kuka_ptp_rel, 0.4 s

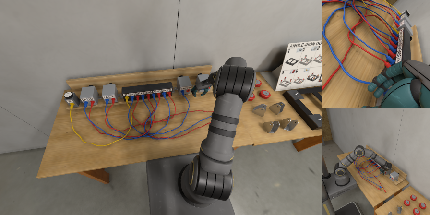R joints 20 39 -15 87 -132 -71 44, 486 -137 950, 11 -5 -99, 21 98 -3, 23, tips 12 22 104, 20 57 105, 6 57 105. Torso joints 591. Base. Head -9 55. Camera 11 147 1553, 57 -9 -82, -15 -99 0

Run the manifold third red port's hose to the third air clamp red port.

PTP_REL {A1 3.48, A2 -5.15, A3 -4.13, A4 10.05, A5 8.70, A6 9.57, A7 5.62}
GRIP(23.0)
